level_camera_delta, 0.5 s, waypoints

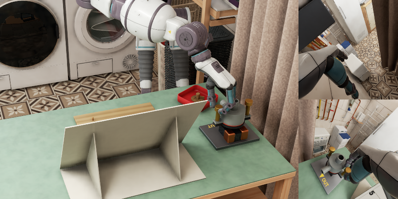R 253 895 1389, 0 100 0, 75 0 -67, 19, tips 21 38 153, 34 77 155, 9 77 154. L 945 836 1779, 0 100 0, -12 0 99, 119, tips 21 13 152, 30 -130 154, 6 -130 154. Camera 1035, 1 53 85, 100 -2 0

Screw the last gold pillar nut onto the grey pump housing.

R500500501500582500482t503526491i498487496m499488494 L500500501
